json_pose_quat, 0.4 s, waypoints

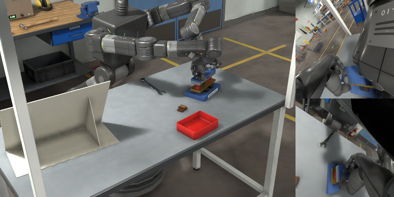R 566 -59 99, -1 1 -100, -87 49 1, 13, tips 17 27 107, 18 67 108, 6 44 74, -10 40 66, -21 40 59. L 563 65 101, 1 -1 -100, -86 -50 0, 13, tips 18 -27 107, 17 -67 108, 6 -44 74, -10 -40 66, -21 -39 59. Base. Camera 1408 -1533 909, -54 69 -47, 80 60 -4
{"right": {"position": [0.566, -0.059, 0.099], "rotation": [0.001, 0.503, -0.864, -0.008], "gripper": 0.013, "thumb": [0.017, 0.027, 0.107], "index": [0.018, 0.067, 0.108], "middle": [0.006, 0.044, 0.074], "ring": [-0.010, 0.040, 0.066], "little": [-0.021, 0.040, 0.059]}, "left": {"position": [0.563, 0.065, 0.101], "rotation": [0.001, 0.867, -0.499, 0.005], "gripper": 0.013, "thumb": [0.018, -0.027, 0.107], "index": [0.017, -0.067, 0.108], "middle": [0.006, -0.044, 0.074], "ring": [-0.010, -0.040, 0.066], "little": [-0.021, -0.039, 0.059]}, "base": [0.000, 0.000, 0.000]}

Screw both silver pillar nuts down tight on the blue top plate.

{"right": {"position": [0.566, -0.059, 0.100], "rotation": [0.002, 0.541, -0.841, -0.002], "thumb": [0.017, 0.027, 0.106], "index": [0.018, 0.067, 0.107], "ring": [-0.010, 0.040, 0.065], "little": [-0.022, 0.040, 0.059]}, "left": {"position": [0.562, 0.065, 0.100], "rotation": [0.001, 0.889, -0.459, -0.001], "thumb": [0.018, -0.026, 0.106]}}
